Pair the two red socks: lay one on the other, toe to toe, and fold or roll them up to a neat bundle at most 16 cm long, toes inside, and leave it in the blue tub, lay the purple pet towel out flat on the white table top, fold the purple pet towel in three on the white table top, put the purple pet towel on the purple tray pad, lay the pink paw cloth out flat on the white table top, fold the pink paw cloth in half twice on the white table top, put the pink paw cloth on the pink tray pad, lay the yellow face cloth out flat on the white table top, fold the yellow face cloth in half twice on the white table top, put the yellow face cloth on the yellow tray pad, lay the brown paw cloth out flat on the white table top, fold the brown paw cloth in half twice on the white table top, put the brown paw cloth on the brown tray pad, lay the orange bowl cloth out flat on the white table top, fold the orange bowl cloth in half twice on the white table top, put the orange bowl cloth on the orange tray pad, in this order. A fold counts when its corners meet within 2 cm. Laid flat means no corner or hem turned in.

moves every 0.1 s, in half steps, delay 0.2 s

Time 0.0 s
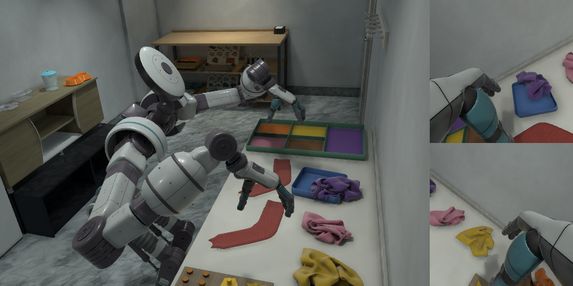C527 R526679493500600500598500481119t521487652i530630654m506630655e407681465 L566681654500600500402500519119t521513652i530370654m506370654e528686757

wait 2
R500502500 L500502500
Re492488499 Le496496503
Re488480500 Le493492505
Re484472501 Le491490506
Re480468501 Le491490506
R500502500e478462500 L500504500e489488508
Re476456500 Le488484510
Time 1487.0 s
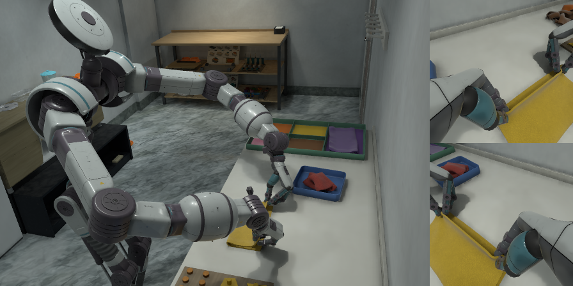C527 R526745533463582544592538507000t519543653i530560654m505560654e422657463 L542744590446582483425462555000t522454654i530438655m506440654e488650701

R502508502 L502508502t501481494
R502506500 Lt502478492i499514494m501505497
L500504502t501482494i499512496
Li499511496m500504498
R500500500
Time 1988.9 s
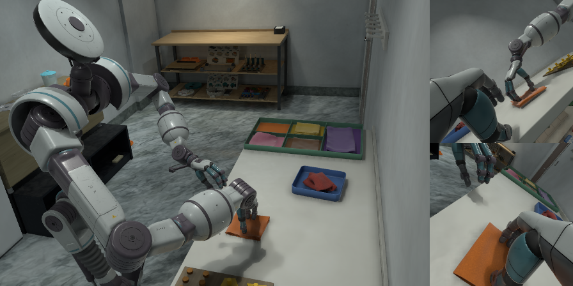C527 R514749564500600501536499593066t520515653i530601655m506602654e427684460 L486739614552571452448571548054t522479653i530405655m506405655e409661745

R475506508502524500500t503500500
R473506511502526500500
R473506509502526500500t504500500
R473506509502526500500
R473506509500528500500t503499501
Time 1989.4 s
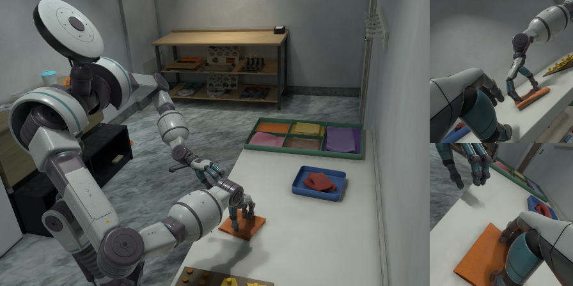C527 R508749566500600501555499584066t521515653i530601655m506602654e420688458 L486739614552571452448571548054t522479653i530405655m506405655e409661745

R473506509500530500500t503499501
R475506508502530500500e470526503
R475506508502530498500
R477506508500532498500
R479506508500532498500t502499500
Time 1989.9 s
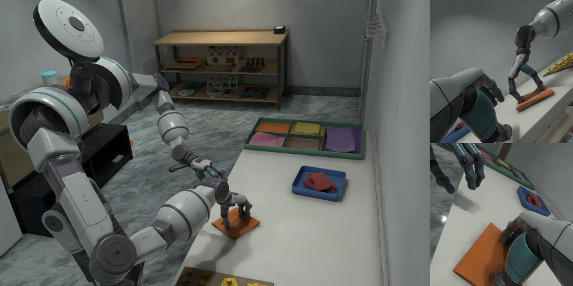C527 R502749568500600501574500567066t522515653i530601655m506602654e414694459 L486739614552571452448571548054t522479653i530405655m506405655e409661745

R483506507502532498500
R485504505502532498500t501499500
R487506504500532500500
R489506504500532500500
R492506503500532498500e486528525
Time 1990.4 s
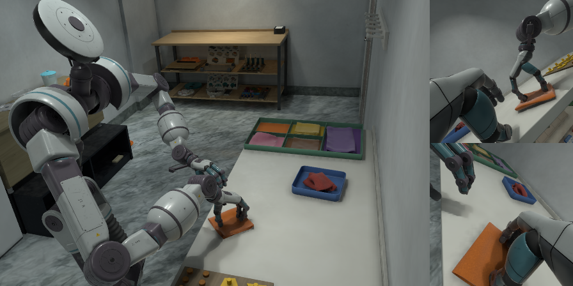C527 R498749569501600501590499544066t522515653i530601655m506602654e408703463 L486739614552571452448571548054t522479653i530405655m506405655e409661745

R494506503498530498500
R496506503498530498500
R498504502500530498500
R498504502500530498500
R496506501500528498500
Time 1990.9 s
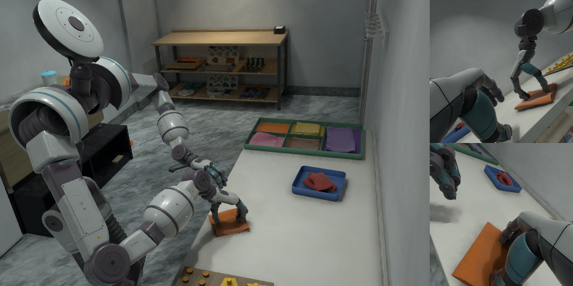C527 R497749570500600500598500518067t521515653i530601655m506602654e405709470 L486739614552571452448571548054t522479653i530405655m506405655e409661745

R492506503500528498500
R490506504498526498500
R487506504498526498500e495520529
R485506507498524498500
R483506507498522498500
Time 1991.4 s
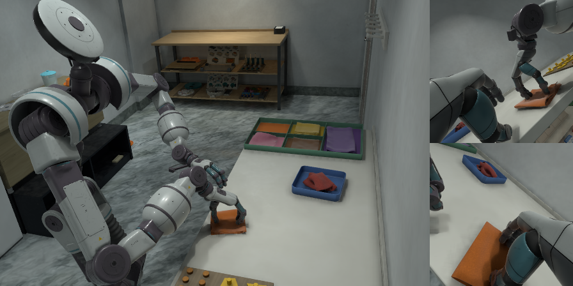C527 R495749570501600500600499494066t521515653i530601655m506602654e403715478 L486739614552571452448571548054t522479653i530405655m506405655e409661745

R481506507500520500500
R479506508500520500500t501498501
R479504508498518498500
R479504510498512498500
R479506510t501497500
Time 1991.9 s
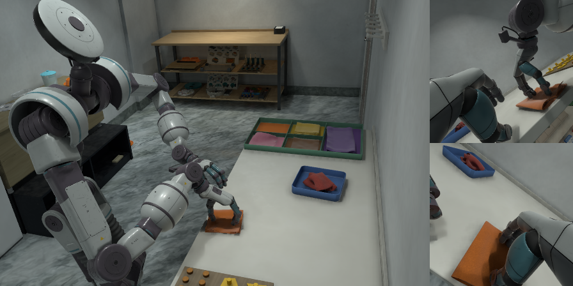C527 R491749572501600501597500475065t522516653i530601655m506602654e401720484 L486739614552571452448571548054t522479653i530405655m506405655e409661745

R481506505
R481506505
R485506505t500496500
R487506504
R488506502e498500498
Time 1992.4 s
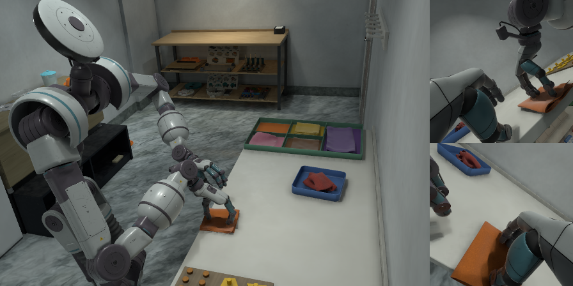C527 R486749574501600500596499472066t522516654i530601655m506602654e399721486 L486739614552571452448571548054t522479653i530405655m506405655e409661745

R492506501
R496506501
hold
hold
R496506499500504498500
Rt500498499
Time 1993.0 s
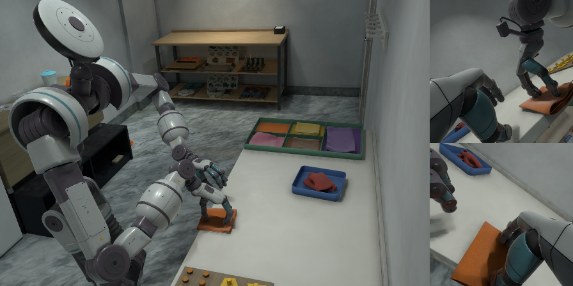C527 R484749574501600500596499472067t522514654i530601655m506602654e399721486 L486739614552571452448571548054t522479653i530405655m506405655e409661745

R494506501498504500500t499498499
R492506501498506500500
R492504503t499499500
R494504503500504498500m500500501
hold
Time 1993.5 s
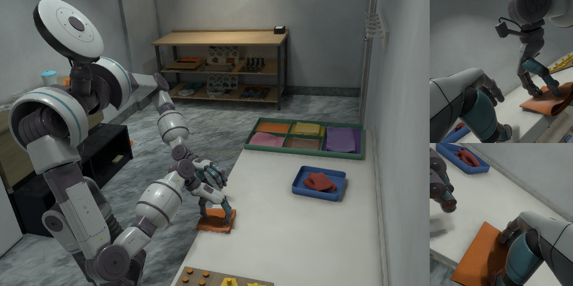C527 R483749574501600500595499468068t521513653i530601655m506602654e398722487 L486739614552571452448571548054t522479653i530405655m506405655e409661745

R498504500500502500500t501500501m500499501
hold
Rt501501501
hold
Rt501501500
Rm500499500
hold
R500502500
R500492500t501501500
R500482500 L500498500
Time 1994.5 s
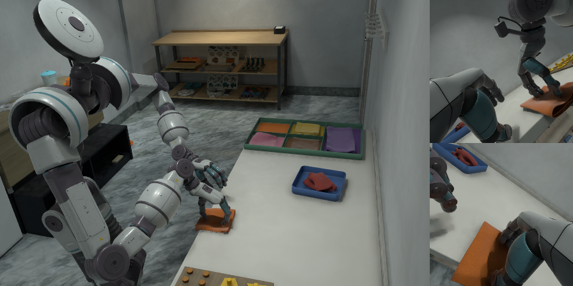C527 R483749575501600500594499466067t521514653i530601655m506601655e398723488 L486739614552571452448571548054t522479653i530405655m506405655e409661745

R496474499499496492500i500499500
R491472495500490486500t500501500
R482474487498486478500e479484449 L496500499
R472476478498484474500t500501500i500499500m500499500 L493500497
R463480476499482472500t500503500i500498500m500498500 L493500495
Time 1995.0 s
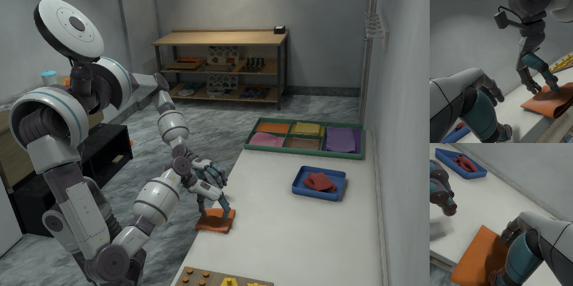C527 R482744574508600499595492471065t522515653i530601655m506601655e396721483 L486739615552571452448571548054t522479653i530405655m506405655e409661745

R459486475499480472500t500501500m500499500 L491502493
R459492477499480472500t500503500i500498500m500499500 L489502494e504502497
R460500481499482472500t499500500i500499500 L488502492t500501500i500499500m500499500
R461506484499482472500e441470439 L485504486
R458512489497482472500 L478510479
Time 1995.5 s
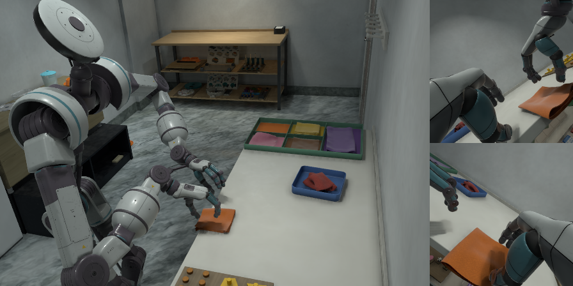C527 R474739569531595500594470485062t522517653i530599655m506599655e385716468 L484739613552571452448571548054t522479653i530405655m506405655e409661745

R458514489497480472500t500501500 L475512474
R458520491499480472500t501500500 L470514469t500501500i500499500m500499500
R462522494499480472500t500501500i500499500m500499500 L468516465
R467524498499482472500e456476469 L465516463
R474522501500484478500 L467516463
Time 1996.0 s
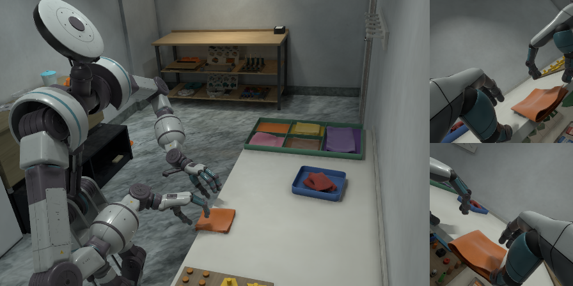C527 R464742566555583506583444503061t521517653i530598655m506599655e367708452 L477741607552571452448571548056t521480653i530404655m506404655e408668742

R482520503499488484500t500501500 L469518463
R487520504500492490500 L470520465
R491518506501494492500 L472518466e499536482
R495514505501496494500 L477514472
R497510505499496496500 L484512476500500500500
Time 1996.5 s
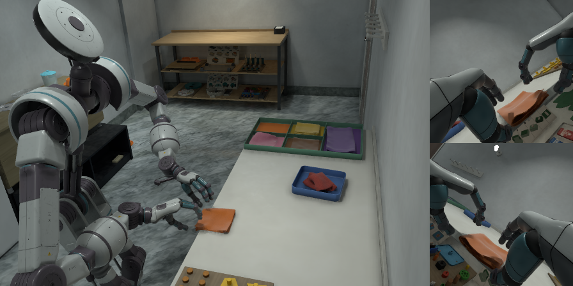C527 R459746566567573513572432512059t521518653i530598655m506598655e361705449 L469746597552571452448571548057t521480653i530403655m506403655e406678737

R501504504 L492504487
hold
L500500502
hold
R500502500t500499500i500501500 L502502500t500502500i500498500m500499500
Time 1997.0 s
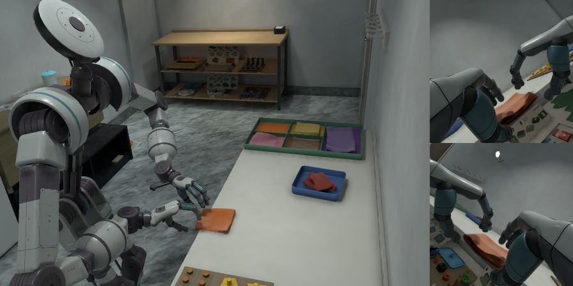C527 R458748567569571514570430514059t521518653i530598655m506598655e361706450 L466748593552571452448571548057t521480653i530403655m506403655e406682736

R509512505 L507512491
R520522509t500498500m500501500 L513522482m500499500
R526526512i500501500 L517528479t500502500i500499500m500498500
R528526509t500499500 L519528479i500499500
R529518501e518506511 L522520484
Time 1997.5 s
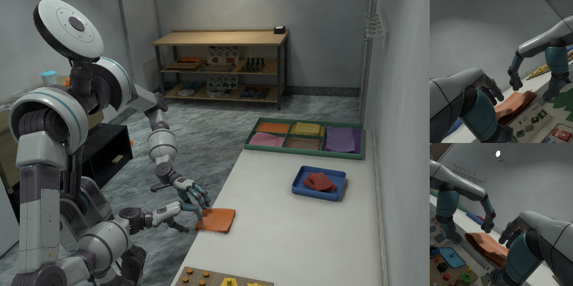C527 R461751569569571514570430514061t521517653i530598655m506598655e363708452 L468751591552571452448571548060t521482653i530402655m506402655e406686733

R527510493 L526510487
R527502491 L529504493
R525502492500500500500t500501500m500499500 L525502494t500499500
R519494495i500499500 L517494495t500495500i500503500m500502500
R508490497t500502500i500498500m500498500 L508490499t500498500i500501500e510494500
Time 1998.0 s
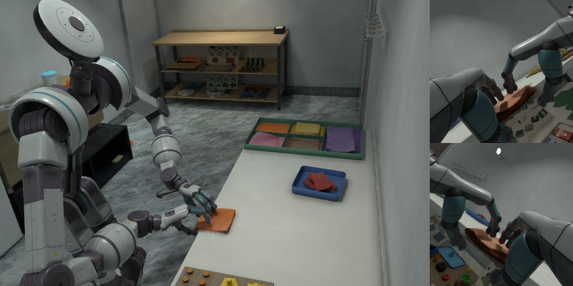C527 R468754568569571514570430514062t521517653i530599655m506599655e367709454 L474755587552571452448571548062t521483653i530401655m506401655e409690729

R500486498t500503500 L500486502t500498500i500501500m500501500
R498486498t501510499i500494499m500496499 L498486502t500495500i500504500m500502500
R498488500t500502500i500497500m500497500e505496495 L496486503t500498500i500503500m500503500
R498490498t500504500i500495500m500495500 L498488502i500501500m500501500
R496490499t499502500i500496500m500495500 L498488502t500495500i500504500m500503500
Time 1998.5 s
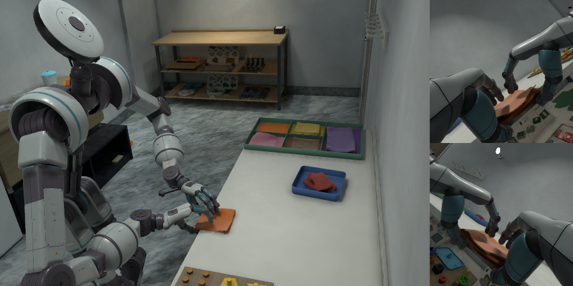C527 R470751568569571514570430514052t522523653i530595654m506595654e367708453 L476752587552571452448571548055t521478653i530404655m506403655e410688730

R496488499t500507499m500498499 L498488502t500498500i500503500m500503500
R496488499t499500500i500499500m500499500 L496488503t500497500i500505500m500505500
R496490499t500502500i500497500m500496500 L497490505t500496500i500505500m500506500
R498492498t500502500i500496500 L499492504t500497500i500505500m500505500
R500494498t500505500i500495500m500495500 L500494502t500496500i500505500m500506500
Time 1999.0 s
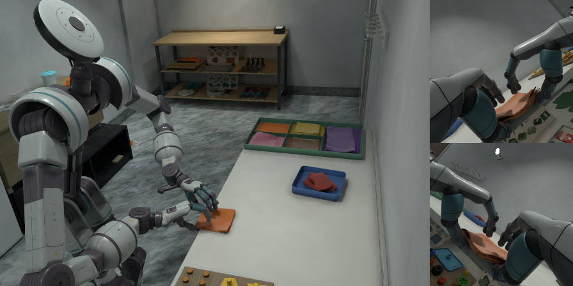C527 R469749567569571514570430514044t521526653i530591654m506591654e367707451 L475748588552571452448571548046t522475653i530409655m506408655e410686731

R502494498t500508500i500493500m500495500 L502494502t500494500i500505500m500505500
R502494498t500510500i500495500m500494500 L504494501t500491500i500506500m500506500
R501496496t500509500i500494500 L504496501t500490500i500505500m500505500
Rt500503500i500495500m500495500 L502498502t500491500i500506500m500506500
R499500496t500503500i500493500m500495500 L501500504t499492500i500505500m500505500
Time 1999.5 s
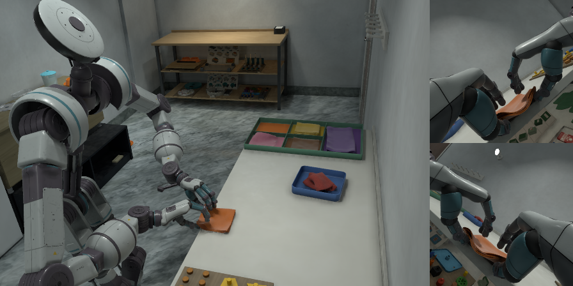C527 R469747567569571514570430514027t522535653i530582654m506583654e367706451 L476747589552571452448571548029t522466653i530418655m506417655e410685732

R498502498t500503500i500496500m500495500 Lt499497500i500505500m500505500
R498504498i500496500m500495500 L499502504t500497500i500506500m500505500
R496504499t500504500i500496500m500495500 L497504505t500497500i500506500m500505500
Rt500504500i500496500m500495500 Lt500496500i500506500m500505500
Ri500496500m500495500 Lt500496500i500506500m500505500
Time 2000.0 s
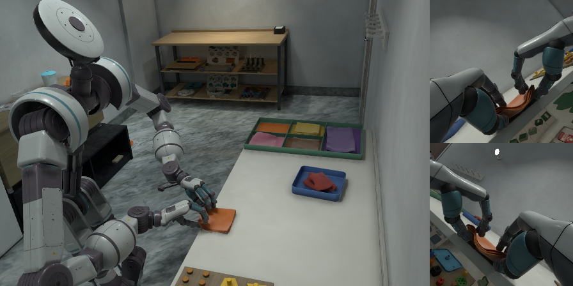C527 R468747566569571514570430514014t522541653i530575654m506575654e366706450 L475747589552571452448571548012t521458653i530426655m506425655e410685732

R498502500t499504500i500496500m500495500 L500502500t500496500i500506500m500506500
Rt499504500i500496500m500495500 Lt500495500i500507500m500506500
R500500500t500504500i500495500m500495500 Lt500494500i500508499m500506499
Rt500505500i500495500m500495500 Lt500498499i500508498m500507499
Rt500506500i500494500m500494500 Li500506498m500507499
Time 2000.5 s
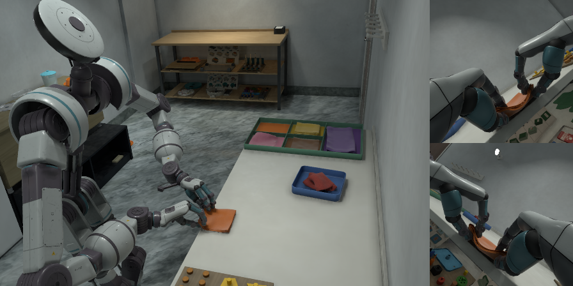C527 R468748566569571514570430514004t521545654i530570655m506568655e366706450 L475748590552571452448571548004t521456654i530432656m506432656e410685732

Rt500502499i500493499m500494499 Lt500491498i500507498m500503499
Rt500510497i500493498m500496498 Lt501484496i499509497m500503497
Rt501524492i499485494m501492496 Lt501479494i499513495m501504496
Rt503536487i498479491m501489494 Lt501478493i499514494
Rt504539484i498476489m501487493 Li499514495
